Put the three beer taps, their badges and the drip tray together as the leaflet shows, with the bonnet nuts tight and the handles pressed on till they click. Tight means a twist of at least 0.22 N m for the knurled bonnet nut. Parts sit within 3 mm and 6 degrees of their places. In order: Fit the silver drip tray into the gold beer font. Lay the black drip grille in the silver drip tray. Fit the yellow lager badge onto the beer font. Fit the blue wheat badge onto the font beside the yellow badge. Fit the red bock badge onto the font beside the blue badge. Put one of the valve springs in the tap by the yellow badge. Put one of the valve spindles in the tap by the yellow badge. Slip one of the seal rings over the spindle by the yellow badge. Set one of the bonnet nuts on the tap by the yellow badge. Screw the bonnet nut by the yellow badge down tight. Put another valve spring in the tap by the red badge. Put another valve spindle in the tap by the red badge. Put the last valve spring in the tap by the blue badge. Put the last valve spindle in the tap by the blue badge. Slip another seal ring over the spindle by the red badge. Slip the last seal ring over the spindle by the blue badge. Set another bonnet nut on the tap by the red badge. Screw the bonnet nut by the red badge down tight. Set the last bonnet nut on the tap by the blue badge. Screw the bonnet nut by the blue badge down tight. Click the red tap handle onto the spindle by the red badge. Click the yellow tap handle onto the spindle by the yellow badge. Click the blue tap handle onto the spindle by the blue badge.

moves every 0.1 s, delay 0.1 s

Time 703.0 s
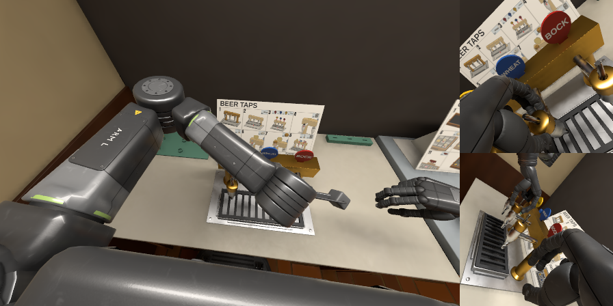C553 R604604281468592522417461540026t515526624i524567626m507568626r490540566l479539560e629561192 L530610302499600494482494402032t515477625i524430625m507430626r490460566l478461560e465551323 E507552

L499499500500501500500t501488497l501500497
L498499501500505500500i500505499m500505498r500500497l501500497
L498499501500511499500i500506499r500500497
L498499501499520499500r500500497l500500498
L499499501499527500500t499489498i499506499m500505499r500500497l500500498
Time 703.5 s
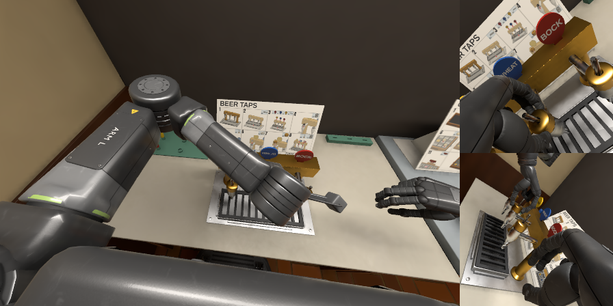C553 R604604281468592522417461540026t515526624i524567626m507568626r490540566l479539560e629561192 L530610302499600495472495404030t516475624i524430625m506431625r490460561l479460555e463551323 E507552

L499499501500531500500e472491503
L500500501500531500500r500499497l500499498
L499500501500531499500
L499499501500531499500
L499499501500531499500r500499499l500499499
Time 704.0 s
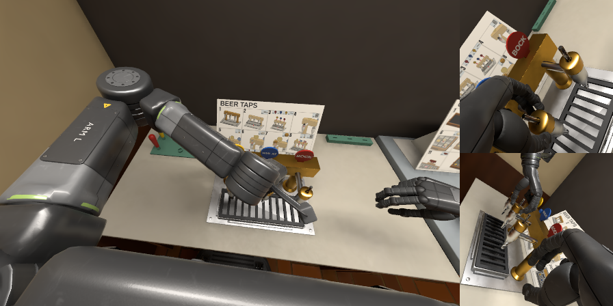C553 R604604281468592522417461540026t515526624i524567626m507568626r490540566l479539560e629561192 L532610302496600496429494430030t516476624i524431625m506431625r490459558l478460552e449548325 E507552

L499500501500532500500e475493498
L499500500500531500500
L499499500499531500500t499489498r500499499l500499499
L499499500499531499500
L499499500499532499500
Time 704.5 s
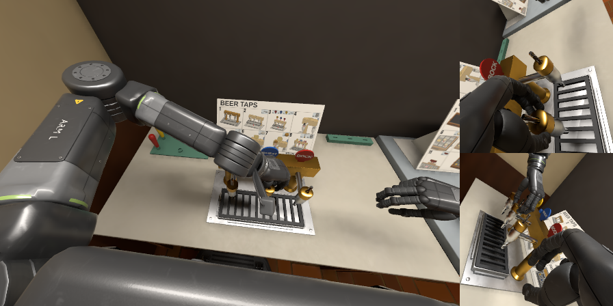C553 R604603281468592522417461540026t515526624i524567626m507568626r490540566l479539560e629561192 L534609301494600498403494477030t515476624i524431625m506431625r490458556l478458551e437544324 E507552

L499499500500532499500
L499499501500531500500
L499499501500531500500
L499499500500531500500
L499499500500532499500
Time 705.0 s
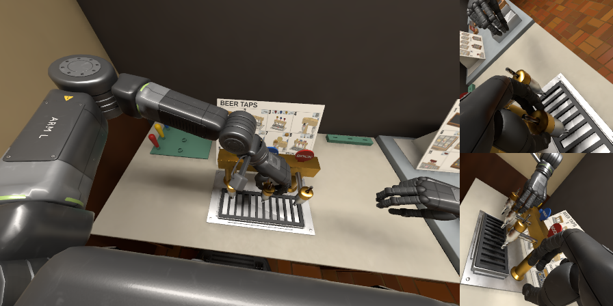C553 R604603281468592522417461540026t515526624i524567626m507568626r490540566l479539560e629561192 L535609299494600501405494529030t515476625i524431625m506431625r490458556l478458551e434542323 E507552

L499499500500532499500
L499499500500532499500
L499499500500532500500
L499499500500532500500e522513502
L499499500500530500500
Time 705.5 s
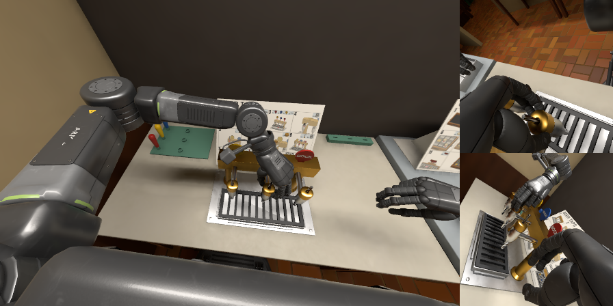C553 R604603281468592522417461540026t515526624i524567626m507568626r490540566l479539560e629561191 L534609297496600503433495574030t515475625i524431625m506431625r490458556l478458551e438552324 E507552

L499500500500525500500
L499500500500518500500
L499499500500510500500
hold
hold
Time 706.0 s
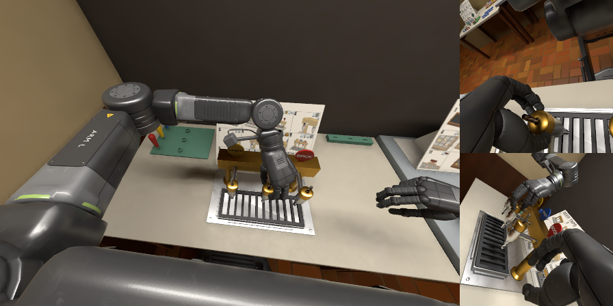C553 R604603281468592522417461540026t515526624i524567626m507568626r490540566l479539560e629561191 L534609296497600504460495592030t515476625i524431625m506431625r490458556l478458551e447555324 E507552

hold
Lt500494499i500502499m500502499
Lt500501500i500501500m500501500
Li500499500m500499500
Lt500501500i500498500m500498500
L498500500t500502500i500497500m500497500
Lt500502500i500497500m500497500
Lt500507500i500494500m500494500r500500503l501502502
Lt500505500r500501504l500501502
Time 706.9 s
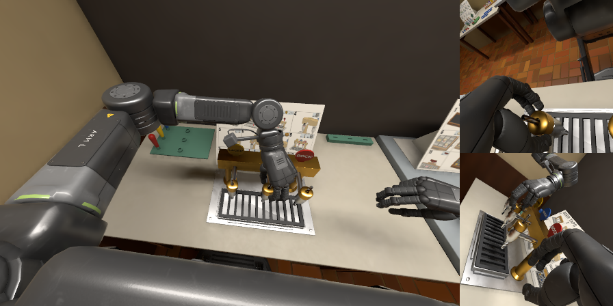C553 R604603281468592522417461540026t515526624i524567626m507568626r490540566l479539560e629561191 L534609296497600504460495592037t515479625i524427625m506427625r490458556l478458551e447555325 E507552

Lr500503505l500501504
Lr500501505l500501503
Lr500500504l501503504
Lr500499503l501502503
L499499500500495500500r500500502l501501503
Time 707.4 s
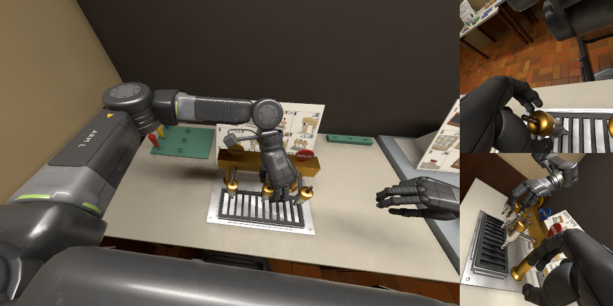C553 R604603281468592522417461540026t515526624i524567626m507568626r490540566l479539560e629561192 L534609296497600504460495592046t515484625i524423625m506423625r490459564l479461557e447555325 E507552

L499499500500487500500r500500502e490494500
L499499500500475500500
L499500501500463500500l500499501
L499500500500457499500e473477498
L499499500500457499500e481463496
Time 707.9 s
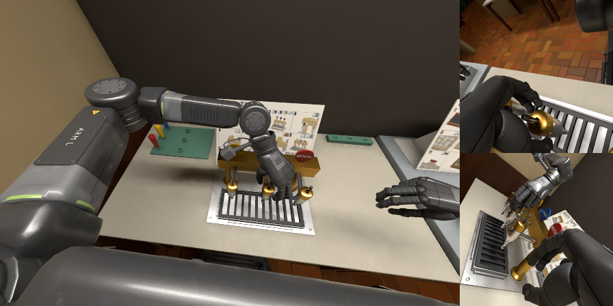C553 R604603281468592522417461540026t515526624i524567626m507568626r490540566l479539560e629561192 L534610297495600503429494570046t515484625i524423625m506423625r490459566l479461559e440553324 E507552

Re500499500 L499499500500460500500
L499498500500462500500
L498502498499464500500e498482498
Re500498499 L499498499500465500500e498507501
L499499500500460500500e502532504
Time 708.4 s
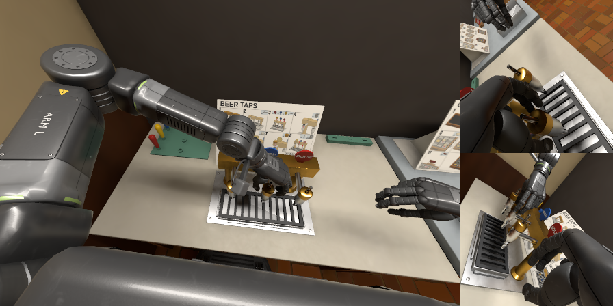C553 R604604281467592522417461540026t515526624i524567626m507568626r490540566l479539560e629561192 L534611299494600500401494512046t515484625i524423625m506423625r490459566l479461559e434538323 E507552

L499499502500454500500
L501497503500450499500
L501498502501449500500
L501499501501449500500
L500499500501449500500e554504499
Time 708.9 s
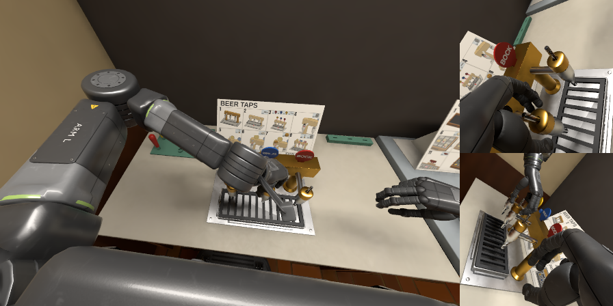C553 R605604281468592522417461540026t515526624i524567626m507568626r490540566l479539560e630560192 L533610302496600495422494438046t515484625i524423625m506423625r490459566l479461559e442549325 E507552

L500499501500449501500e556499496
L499499501500453501500
L499500501500466501500
L498499500500480501500
L498500501500487502500
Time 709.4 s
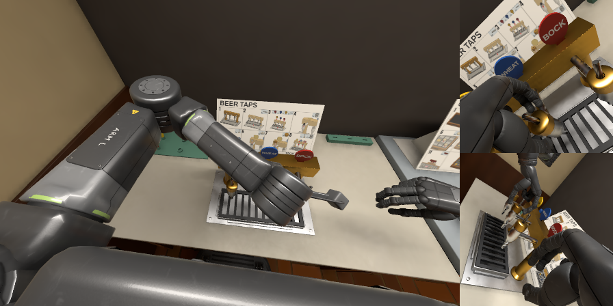C553 R604604281468592522417461540026t515526624i524567626m507568626r490540566l479539560e629560192 L530609302501600494482494402046t515484625i524423625m506423625r490459566l479461559e463551323 E507552

L498501500500488501500
L499501500500491501500
hold
hold
L499499501
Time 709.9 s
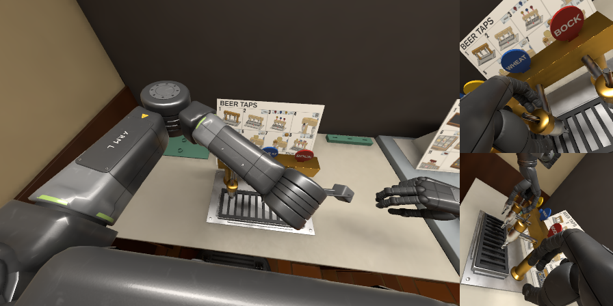C553 R604604281468592522417461540026t515526624i524567626m507568626r490540566l479539560e629560192 L529610302500600494496494400046t515484625i524423625m506423625r490459566l479461559e468553322 E507552

hold
Lt500494500i500505500m500505500
hold
Lt500494500i500505500m500505500
Lt500495500i500505500m500505500
Lt500495500i500505500m500505500
Lt500494500i499500500m500505500
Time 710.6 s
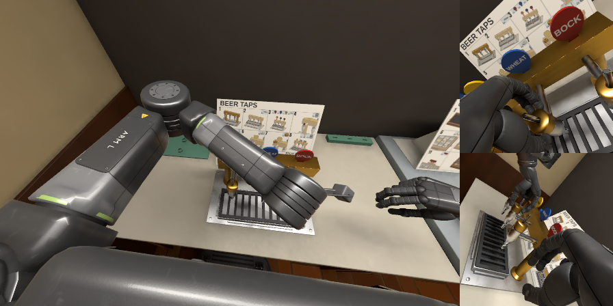C553 R604604281468592522417461540026t515526624i524567626m507568626r490540566l479539560e629560192 L529609302500600494496494400033t515477625i524429625m506429625r490459566l479461559e468553322 E507552

L499500500500502500500t500496499i499501500m500501499
L499500500500504500500t501492497i499504499m500503498r500500498l500500498
L499500501500509500500t501490497i500506499m500504498r500500497
L499499501500513499500l501500497e490492503
L499499501500517499500t500490498m500505499r500500497
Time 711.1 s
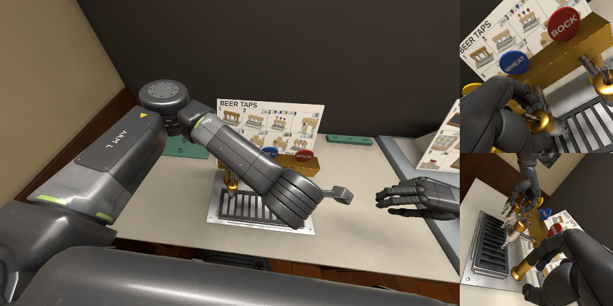C553 R604604281468592522417461540026t515526624i524567626m507568626r490540566l479539560e629560192 L529610302500600494490494401030t515475624i523430625m506430625r490459564l479461558e467553322 E507552

L499499501500518500500r500500497l501499498
L499499501500518500500l500500498
L499500501500517500500t500489498r500500497l500500498
L499500500500517500500i499505499l500500498
L499499501500518500500r500500497l500500498
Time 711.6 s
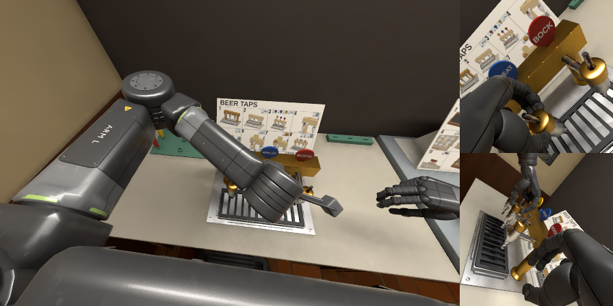C553 R604603281468592522417461540026t515526624i524567626m507568626r490540566l479539560e629560192 L531609302498600495462494408030t515475624i524430625m506431625r490459560l479461555e459549324 E507552

L499499501499518499500i499506499l500499498e482494501
L499500501499518499500m500505498r499499498
L499500500500518499500
L499500500500518500500
L500500500500517500500r500499499l500499499
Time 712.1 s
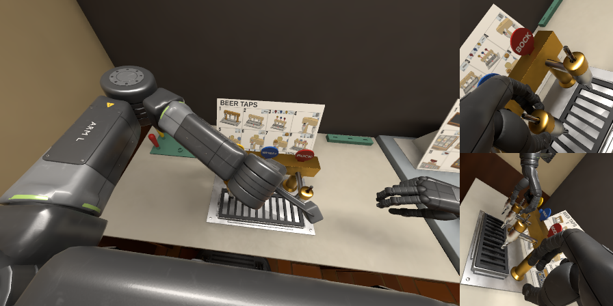C553 R604603281468592522417461540026t515526624i524567626m507568626r490540566l479539560e629560192 L532609302497600495436494424030t515475624i524430626m506431625r490459557l479459552e450547325 E507552

L499499501500517500500
L499499500500518499500
L499499500500518499500
L499499500499518500500e485495499
L499499500499517500500
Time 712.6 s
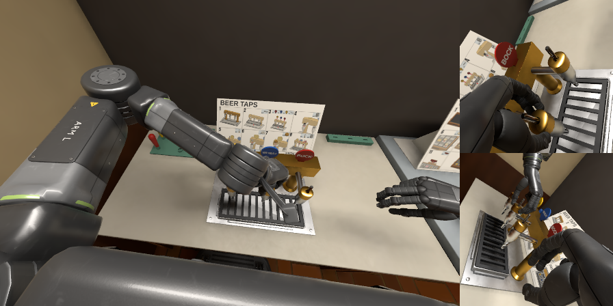C553 R604603281468592522417461540026t515526624i524567626m507568626r490540566l479539560e629560192 L533609302496600497416495446030t515475624i524430626m506431625r490458556l478458551e442547324 E507552

L499499500500517500500
L499499500500518499500
L499499500500518499500
L499499500500518499500
L499499500500517500500e497490498
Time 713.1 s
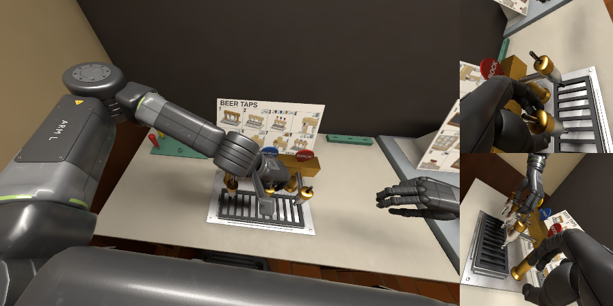C553 R604603281468592522417461540026t515526624i524567626m507568626r490540566l479539560e629560192 L534609301495600498405494471030t515475624i524430626m506431625r490458556l478458551e436545324 E507552

L499499500500517500500
L499499500500518500500
L499499500500518500500
L499499500500517500500
L499499500500517500500
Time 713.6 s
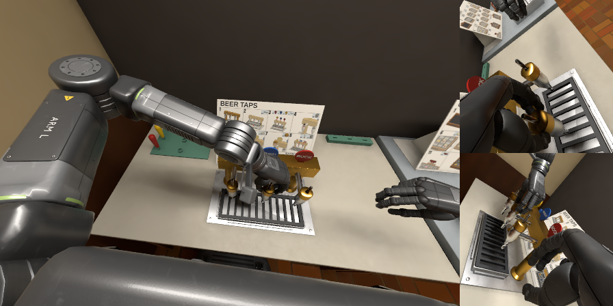C553 R604604281468592522417461540026t515526624i524567626m507568626r490540566l479539560e630560192 L534610300494600500400494503030t515475624i524431626m506431625r490458556l478458551e434541323 E507552

L499499500499518499500t500488497r500499499
L499500500500518499500
L499499500500518500500
L499499500500518500500
L499499500500518500500
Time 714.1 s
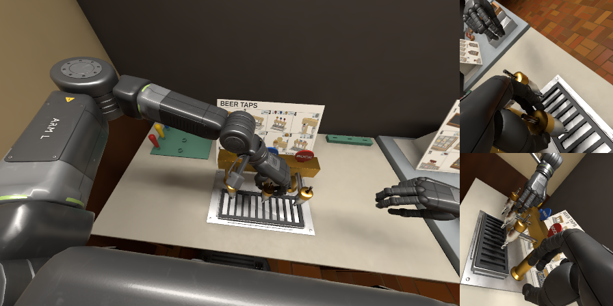C553 R604604281468592522417461540026t515526624i524567626m507568626r490540566l479539560e630560192 L535610299495600501406495532030t514475624i524431626m506431625r490457556l478458551e434543323 E507552

L499499500500518500500
L499499500500518500500
L499499500500518500500
L499499500500518500500e511509502
L499499500500518500500
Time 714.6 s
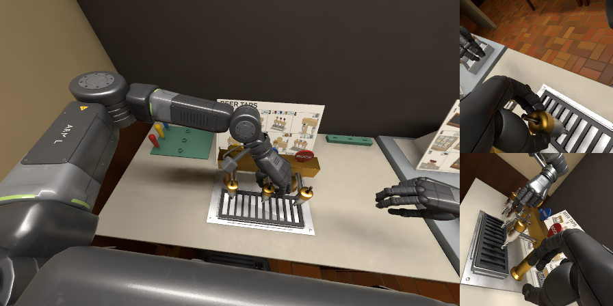C553 R604604281468592522417461540026t515526624i524567626m507568626r490540566l479539560e629560192 L535610298495600503420495559030t515475624i523431626m506431625r490457556l478458551e436550324 E507552

L499499500500516500500
L499499499500511500500
L499499499500508500500t498489497m501504499
L499499500500499500500
hold
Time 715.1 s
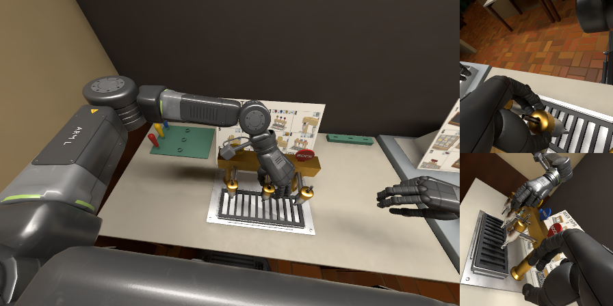C553 R604603281468592522417461540026t515526624i524567626m507568626r490540566l479539560e629560191 L534609297496600504434495575030t516475624i523430626m506431625r490457556l478458551e440552324 E507552

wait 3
Lt497485497i500507498m500506499r500500501
Lt499476493i499512497m500510497l500500501
Lt500469489i498515495m499513495
hold
Lt500469489i498516495m500514495r499500499l500500499
L499499500
hold
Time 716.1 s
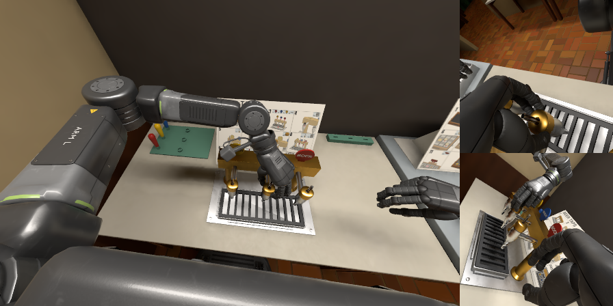C553 R604603281468592522417461540026t515526624i524567626m507568626r490540566l479539560e629560191 L534609297496600504433495574028t515474624i524431625m506431625r490457556l478458551e440552324 E507552

L499499500500501500500
L499499500500502500500
L499499500500503500500
L499499500500504500500
L499499500500505500500
L498499500500505500500
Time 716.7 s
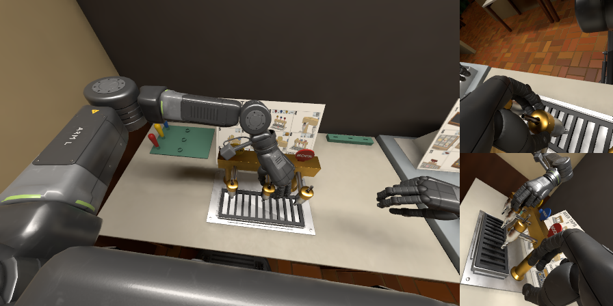C553 R604603281468592522417461540026t515526624i524567626m507568626r490540566l479539560e629560191 L534609297496600504435494576028t515474624i524432625m506431625r489458556l478458551e440552324 E507552

L498499500500505500500
L499499500500505500500
L499499500500506500500
L499499500500506500500
L499500500500505500500
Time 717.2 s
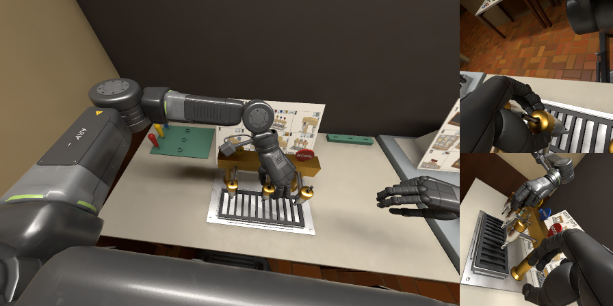C553 R604603281468592522417461540026t515526624i524567626m507568626r490540566l479539560e629560191 L534609296496600504442494581028t515474624i524431625m506432625r489458556l478458551e442553324 E507552

L499499500500505500500
L499499500500505500500
hold
L499499500500503500500
hold
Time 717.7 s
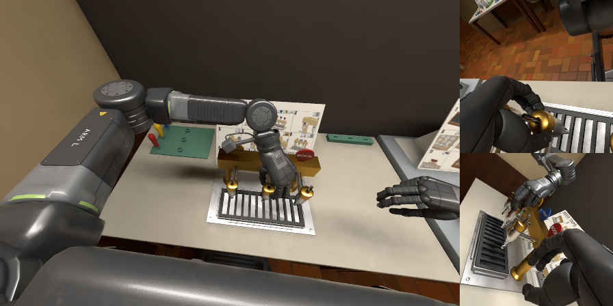C553 R604603281468592522417461540026t515526624i524567626m507568626r490540566l479539560e629560191 L534609296497600505447494585028t516475624i524431625m506432625r489458556l478458551e443554324 E507552

L498499500500503500500
hold
hold
L499499500499502500500t497469488r500499500
hold
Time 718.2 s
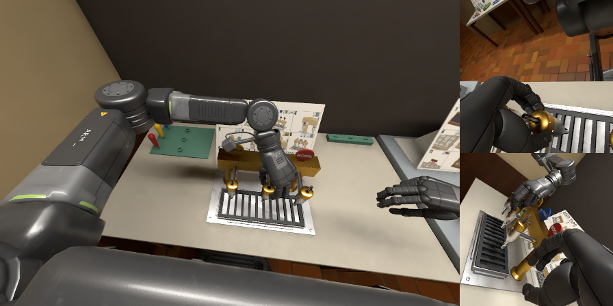C553 R604603281468592522417461540026t515526624i524567626m507568626r490540566l479539560e629560191 L534609296497600505449494586028t517474624i524431625m506432625r489458556l478458551e444554324 E507552

hold
hold
L499499499500502500500
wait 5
Lt496469488
hold
hold
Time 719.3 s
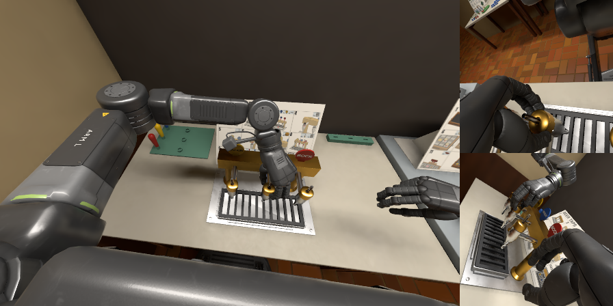C553 R604603281468592522417461540026t515526624i524567626m507568626r490540566l479539560e629560191 L534609296497600504451495587028t516474624i524431625m506432625r490457556l478458551e444555324 E507552

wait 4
L499499500500503500500t495469488
L499499500500505500500
L499499500500506500500
L499499500500506499500
Le504497500
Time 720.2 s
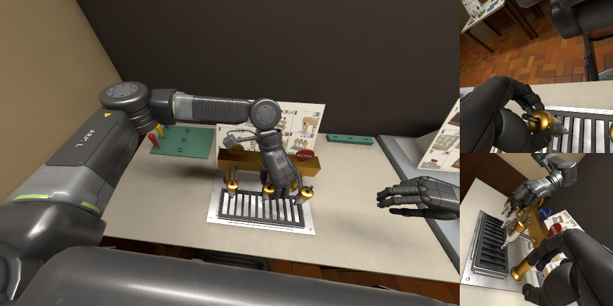C553 R604603281468592522417461540026t515526624i524567626m507568626r490540566l479539560e629560191 L534609296497600504455495589028t516474624i524431625m506432625r490457556l478458551e445555324 E507552

hold
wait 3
Lt496484496i499508498m500507498
Lt500501500i500501500m500501500
Li500499500m500499500
Lt499501500i500498500m500498500
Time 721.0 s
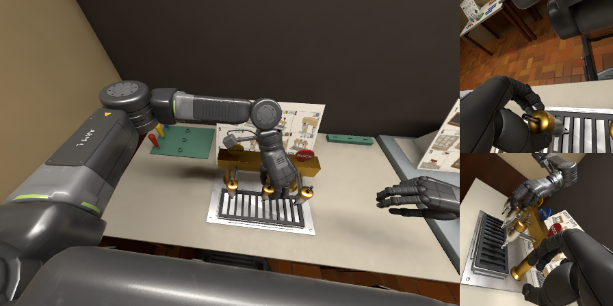C553 R604603281468592522417461540026t515526624i524567626m507568626r490540566l479539560e629560191 L534609296498600504457495590030t517476625i524430625m505431625r490457556l478458551e446554325 E507552

L498499500t499501500i500498500m500498500
Lt499502500i500497500m500497500
Lt499509499i500492500m501492500r500502503l501501503
Lt499510500i500491500m501491500r500503504l500501503
Lt499507500i500494500r500502507l501502506
Ll500501503
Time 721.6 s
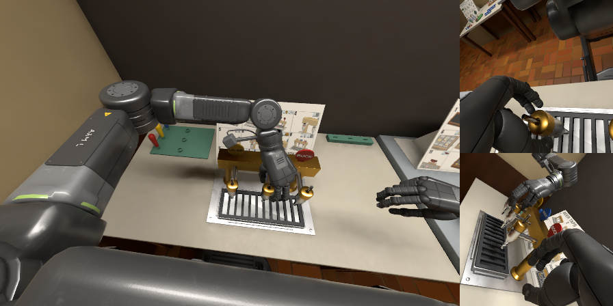C553 R604603281468592522417461540026t515526624i524567626m507568626r490540566l479539560e629560191 L534609296498600504457495590047t515484624i524422625m506423625r490459558l478459553e446554325 E507552

Lr500501503
Lr500500502l500500502
L499497500r500500502
L499494500500499500500
L499487500500498500500r500500502l501500502
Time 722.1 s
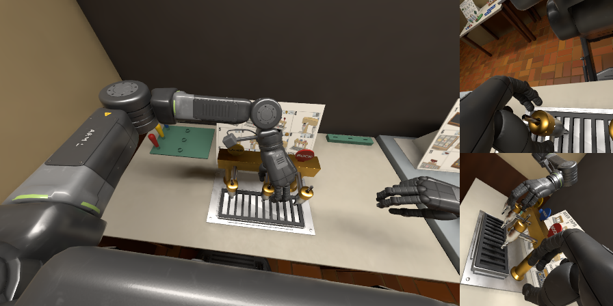C553 R604603281468592522417461540026t515526624i524567626m507568626r490540566l479539560e629560191 L534608296498600504457495590052t515487625i524420625m506420625r490460565l478461558e446554325 E507552

L499481500500497500500
L499477500500496500500
L498476500500494500500
L498477500500494500500
L498479501500494500500
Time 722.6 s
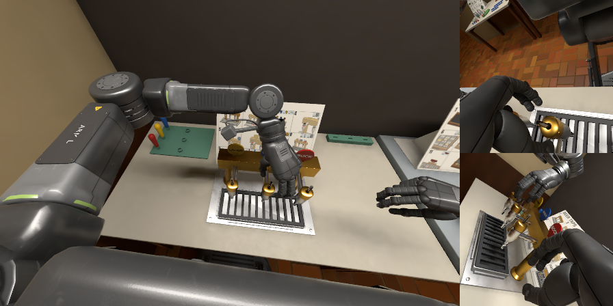C553 R604603281468592522417461540026t515526624i524567626m507568626r490540566l479539560e629560191 L534599296497600504451495587052t515487625i524420625m506420625r490460566l479461559e444550325 E507552

L498483501500495500500e497486499
L497487501500496500500
L497492501
hold
hold
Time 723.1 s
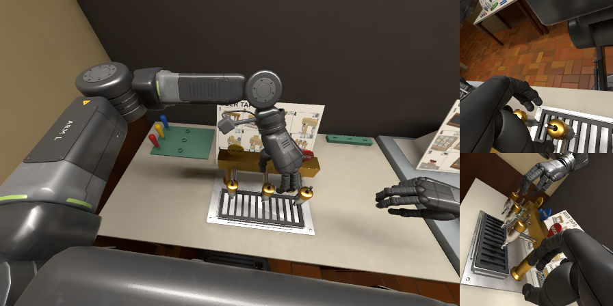C553 R604604281468592522417461540026t515526624i524567626m507568626r490540566l479539560e629560192 L533593296497600504446495584052t515487625i524420625m506420625r490460566l479461559e442545324 E507552

hold
L494496502500497500500
L487492504500493500500
L480488508500489500500
L476486510500487500500
L472486513500485500500
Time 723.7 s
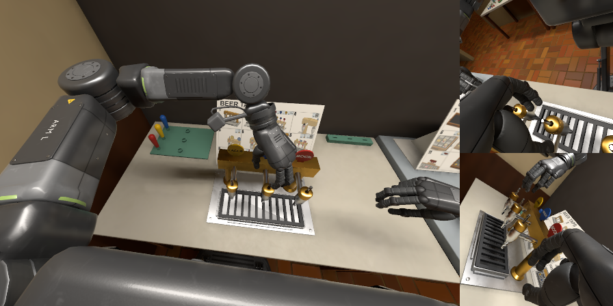C553 R604604281468592522417461540026t515526624i524567626m507568626r490540566l479539560e629560192 L528590299496600504437494578052t515487625i524420625m506420625r490460566l479461559e436544324 E507552

L470487515500484500500e460490490
L468491517500483500500
L467495518499483500500
L465497520499482500500
L464498521500482500500e459498480
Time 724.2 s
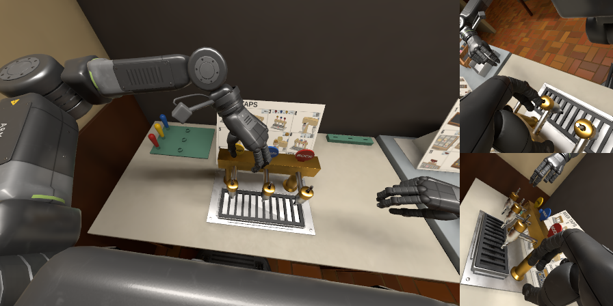C553 R604603281468592522417461540026t515526624i524567626m507568626r490540566l479539560e629560191 L514585308495600502418495557052t515487625i524420625m506420625r490460566l479461559e417540318 E507552

L464499522500483500500
L464499524500483500500
L465499526500483500500
L467500527500483500500e472500479
L469501528500484500500
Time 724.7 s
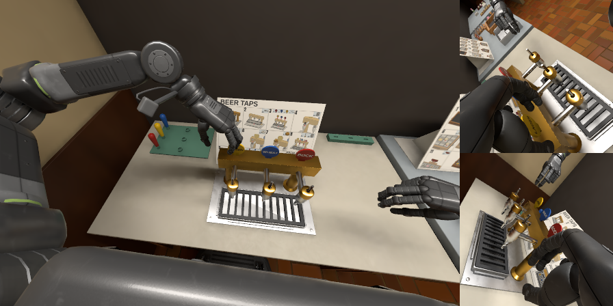C553 R605602281468592522417461540026t515526624i524567626m507568626r490540566l479539560e630560191 L499584319495600501406495533052t515487625i524420625m506420625r490460566l479461559e398540308 E507552

L470501529500485501500
L470503531500486501500
L472504533500488500500
L472506535500488500500
L473508535500488500500
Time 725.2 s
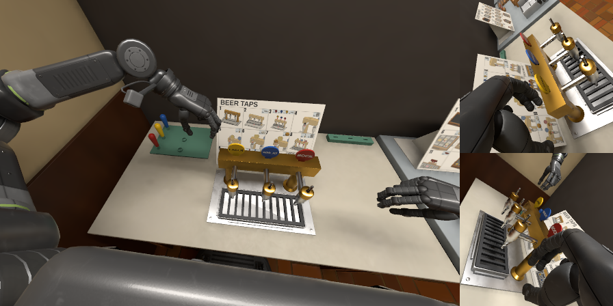C553 R605603281468592522417461540026t515526624i524567626m507568626r490540566l479539560e630560192 L483586336495600499400495506052t515487625i524420625m506420625r490460566l479461559e389542301 E507552

L474510534500488500500e494502494
L474511534501488500500
L473511532501488501500
L472512528500489501500
L470511525500490500500
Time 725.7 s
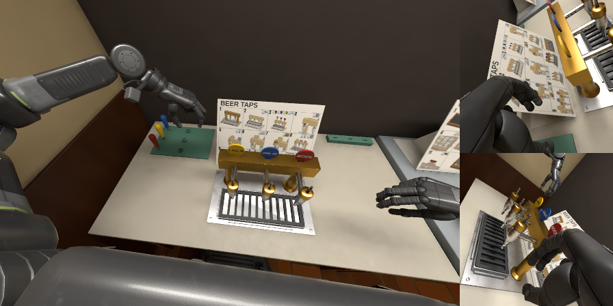C553 R605603281468592522417461540026t515526624i524567626m507568626r490540566l479539560e630560192 L471591352495600499401495488052t515487625i524420625m506420625r490460566l479461559e386545298 E507552

L468512523500491500500
L466513523501491500500
L466514524501492500500
L466514522500492500500
L466515520500492500500e496503496
